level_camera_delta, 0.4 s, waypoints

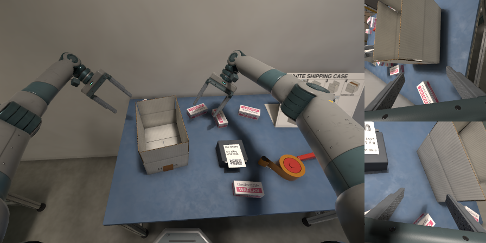R 115 580 564, -50 79 -35, -86 -40 32, 105. L -298 557 580, 67 73 -14, -72 60 -35, 105. Base. Head 0 50. Camera 1525, 0 77 64, 100 0 0

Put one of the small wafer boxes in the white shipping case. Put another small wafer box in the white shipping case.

R500497528524480488506 L503499547526524517505
